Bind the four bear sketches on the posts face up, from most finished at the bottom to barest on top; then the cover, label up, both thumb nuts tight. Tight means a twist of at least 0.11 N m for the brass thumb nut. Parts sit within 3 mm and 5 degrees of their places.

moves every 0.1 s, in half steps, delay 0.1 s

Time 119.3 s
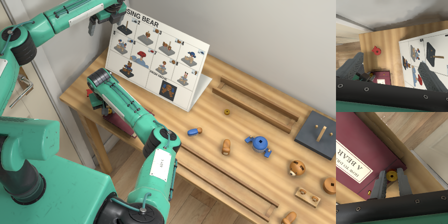C559 R425875477500600499401500488021e480810402 L427811530467594507577523560110e373757466

R501500496500622500500e481518490
R501500496500622500500
R501500496500622500500
R499500496500622500500
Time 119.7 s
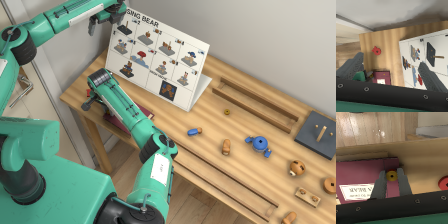C559 R425875477500600500427500568021e477815399 L427811530467594507577523560110e373757466

R501500496500622500500e476516492
R501500496500620500500
R501502496500620500500
R501502496500614500500
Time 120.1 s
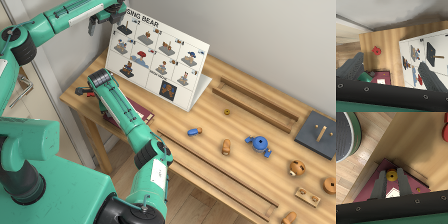C559 R425875477500600500494500600021e473818397 L427811530467594507577523560110e373757466

R501502497500574500500
Re494496502
R501502497500504500500
hold
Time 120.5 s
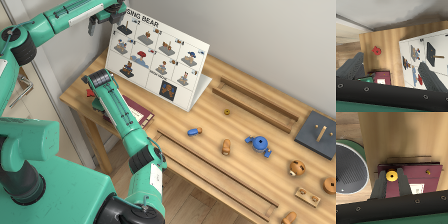C559 R425875477500600500547500588021e470820395 L427810530467594507577523560110e373757466

hold
R501498497500500500500
hold
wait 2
R501500497500448500514
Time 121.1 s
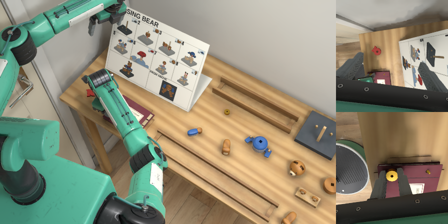C559 R425875477500600500547500588021e470820395 L427811530467594507577523560110e373757466

R501500496500398500510
R501500496500376500500
R501498497500376500500e523472522
R502496499500376500500
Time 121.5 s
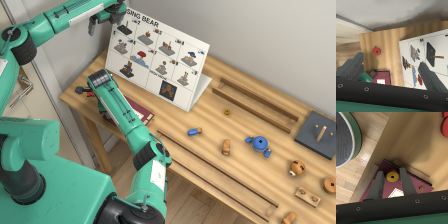C559 R425875477500600500470500595031e474817397 L427811530467594507577523560110e373757466

R501496497498376501500
R501498496498376501500
R503498497498376501500e518474519
R501498497499374503500
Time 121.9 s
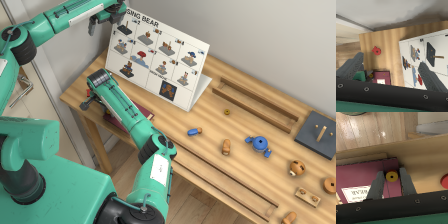C559 R425875476501600499407501537031e478812401 L427811530467594507577523560110e373757466

R502496499501374502500
R499496498500376500500
R501498497500376500500
R501498497498376501500e505472515
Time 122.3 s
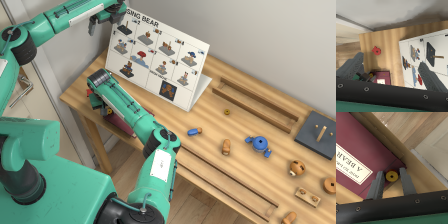C559 R425875477501600500413501450031e481808403 L427811530467594507577523560110e373757466

R501498497498376501500
R501496497500376500500
R501498496501376502500
R501496497500374500500
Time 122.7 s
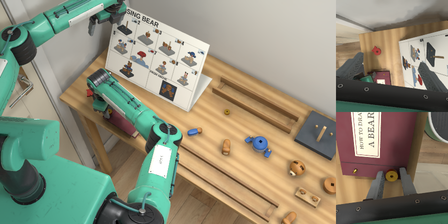C559 R425875477501600500485500401031e483803406 L427811530467594507577523560110e373757466

R501496497500374500500e501476515
R499498498500376500500
R502498499500376500500
R501498497498376501500
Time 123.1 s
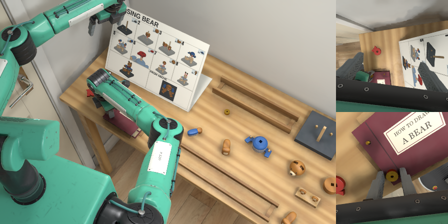C559 R425875477501600500568499427031e484799408 L427811530467594507577523560110e373757466

R501498496498376501500
R501498496501374502500e502480510
R501498496501382502500
R503496497500426500500
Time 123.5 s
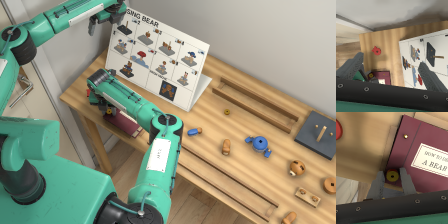C559 R425875477500600500600500506031e485795409 L427811530467594507577523560110e373757466

R501498496500472500500
hold
hold
R501498497500550500484
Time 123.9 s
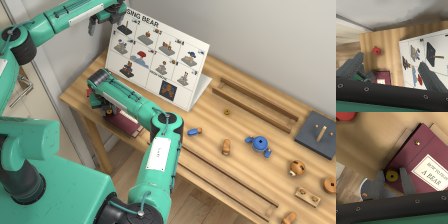C559 R425875477500600500598500518031e485795410 L427811530467594507577523560110e373757466

R501496497500598500500
R501496497500622500500
R501496497502624499500e492512496
R501498497502626499500
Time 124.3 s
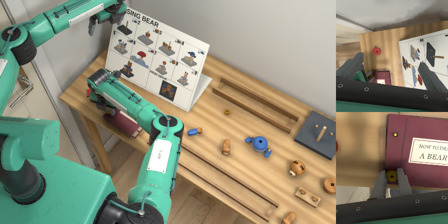C559 R425875477500600500583500444021e485798408 L427811530467594507577523560110e373757466

R501498497500624500500
R501498497500624500500
R501498497500624500500
R501498496500626500500e489514493
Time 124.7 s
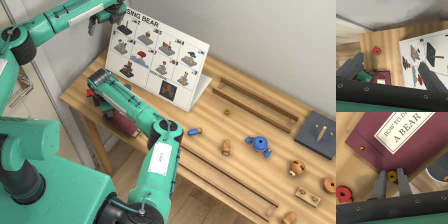C559 R425875477500600500508500400021e484802406 L427811530467594507577523560110e373757466

R501498496500626500500
R501498496500624500500
R501498496502624499500
R501498496502624499500
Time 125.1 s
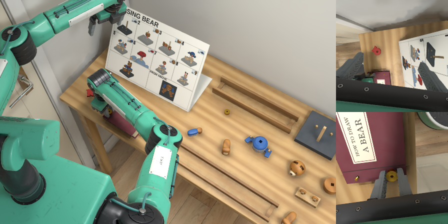C559 R425875477500600500427500432021e482806404 L427811530467594507577523560110e373757466

R501498497500624500500e485516493
R501498497500624500500
R501498497500624500500
R501498496501626497500
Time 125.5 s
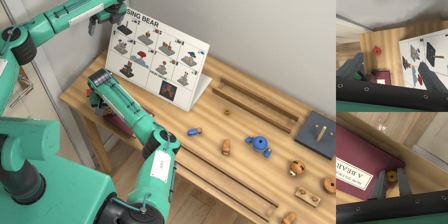C559 R425875477500600499401500514021e480811401 L427811530467594507577523560110e373757466

R499498496501626497500e480514490
R499498498500624500500
R499498498500624500500
R501498497502624499500
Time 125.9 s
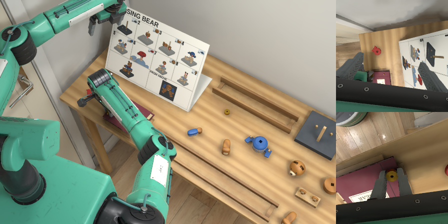C559 R425875477500600499450501586021e476815399 L427811530467594507577523560110e373757466

R501498496502624499500
R501498496500624500500e475514490
R501498496500616500500
R501498497500574500500
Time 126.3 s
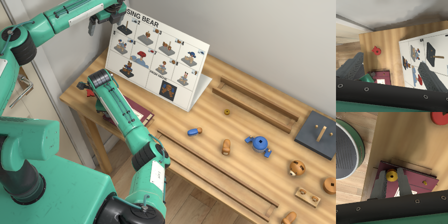C559 R425875477500600499525501597021e472818396 L427811530467594507577523560110e373757466

R501498497500530500500
hold
hold
R501498497500450500515
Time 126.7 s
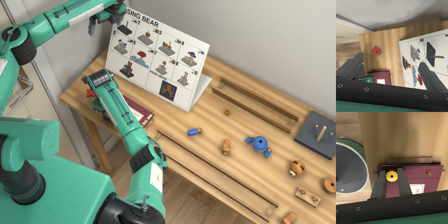C559 R425875477500600499546501589021e470820395 L427811530467594507577523560110e373757466

R501498497500400500510
R501498497500376500500e525474521
R501498497500374500500
R502498499500374500500
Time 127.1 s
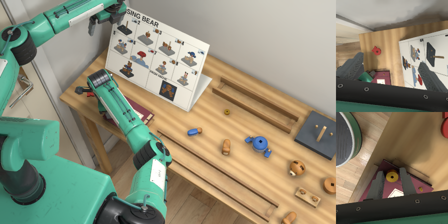C559 R425875477501600500480501598031e473817397 L427811530467594507577523560110e373757466

R499498498499376503500
R501496497499376503500e516472520
R501496497500376500500
R501496497500376500500
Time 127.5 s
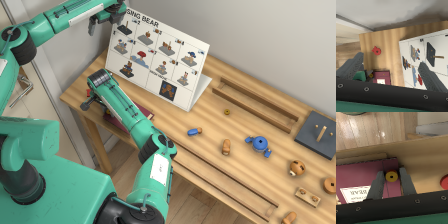C559 R425875477501600500406501535031e479811401 L427811530467594507577523560110e373757466

R499498496498376501500
R501498497498376501500e511474517
R501498497500374500500
R503496497500374500500
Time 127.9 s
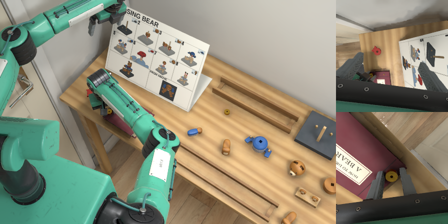C559 R425876477501600500414501449031e481807404 L427811530467594507577523560110e373757466

R503496497498376501500
R501496497498376501500
R501498497501376502500e503476514
R501498497501376502500
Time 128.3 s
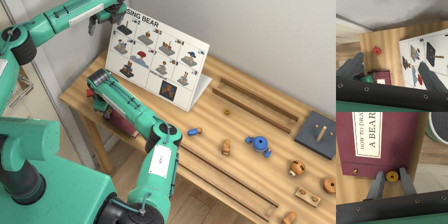C559 R425875477501600500486500401031e483803406 L427811530467594507577523560110e373757466

R504496499500376500500
R501498496500374500500 L501498496
R499496498500374500500
R501498497500376500500e500480511
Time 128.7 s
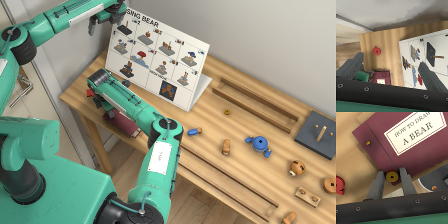C559 R425875477501600500569500428031e484799408 L427811530467594507577523560110e373757466

R501496497498376501500
R501496497498376501500
R499496496501384502500
R501496497501424502500
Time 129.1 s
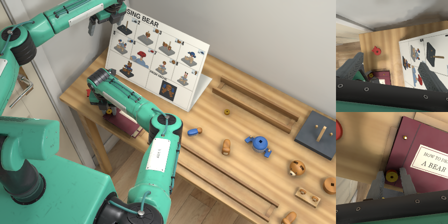C559 R425875477500600500600500506031e485796409 L427811530467594507577523560110e373757466

R503498497500470500500
hold
hold
R501496497500550500484e496502499
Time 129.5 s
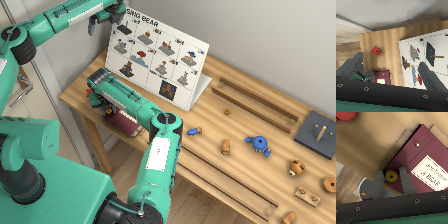C559 R425875477500600500598500520031e485796409 L427811530467594507577523560110e373757466

R501496496500600500500
R501498496502624499500
R501498497502624499500e492514495
R501500497500624500500
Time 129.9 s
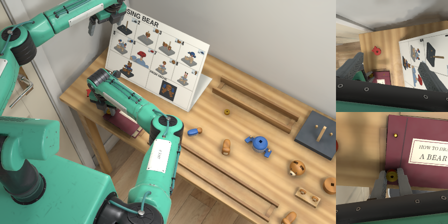C559 R425875477500600500583500445022e485798408 L427811530467594507577523560110e373757466

R499500498500626500500
R499500496500626500500
R501500496502624499500e491516493
R501500496500624500500
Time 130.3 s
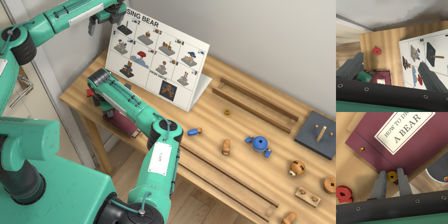C559 R425875477501600500508500400022e484802406 L427811530467594507577523560110e373757466

R501500497500626500500
R501500497500626500500
R501500497500624500500e487518492
R501500497502624499500
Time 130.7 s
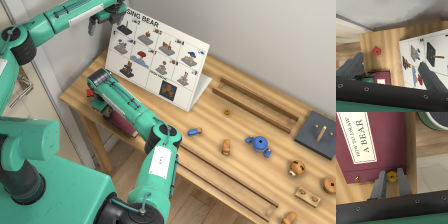C559 R425875477501600499427500431021e482806404 L427811530467594507577523560110e373757466

R501502497502624499500
R501502497502626499500
R501502496500626500500e483518489
R501500496500624500500
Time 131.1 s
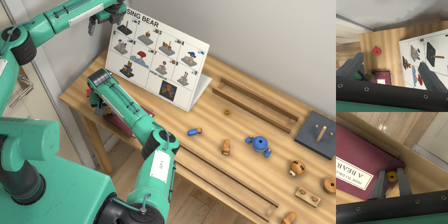C559 R425875477501600499401501514021e479810402 L427811530467594507577523560110e373757466

R501500496500624500500
R501500496502624499500
R501500496502624499500e481516488
R501500496500626500500
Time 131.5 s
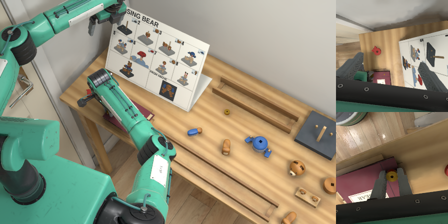C559 R425875477500600500449501586021e476815399 L427811530467594507577523560110e373757466

R501500497500626500500
R501500497500624500500
R501500497502616499500e475514490
R501500496502576499500
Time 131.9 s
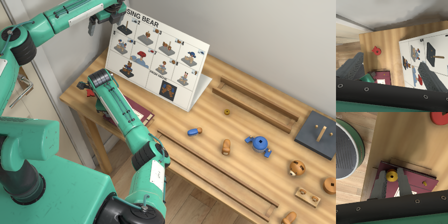C559 R425875477500600499534500594021e471819396 L427811530467594507577523560110e373757466

R501500496500530500500
hold
hold
R501500497500448500514
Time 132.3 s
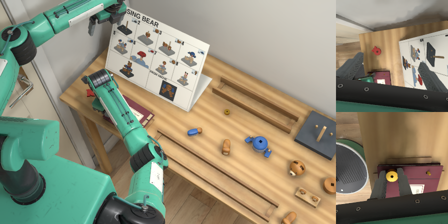C559 R425875477500600500546500589021e470819395 L427811530467594507577523560110e373757466

R501500497500398500510
R501498497500376500500
R501498497498376501500e521472522
R501498497498376501500
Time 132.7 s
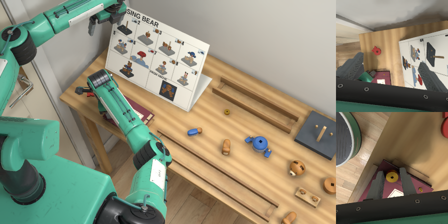C559 R425876477501600500480500598031e473817397 L427811530467594507577523560110e373757466

R502496499499376503500
R499496496499374503500
R501498497501374502500e515474518
R501498497500376500500
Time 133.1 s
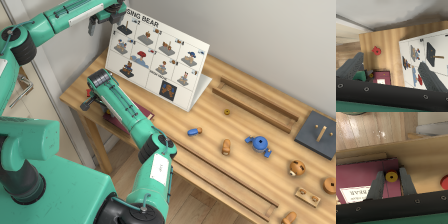C559 R425876477500600500406500535031e478811401 L427811530467594507577523560110e373757466

R503496497500376500500
R499496496498376501500
R501496496498376501500
R501496497500376500500e508474516
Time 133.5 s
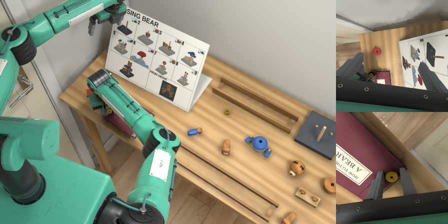C559 R425876477501600499414500449031e481807403 L427811530467594507577523560110e373757466

R503498497500374500500
R503498497500374500500
R501498497498376501500
R501496497498376501500
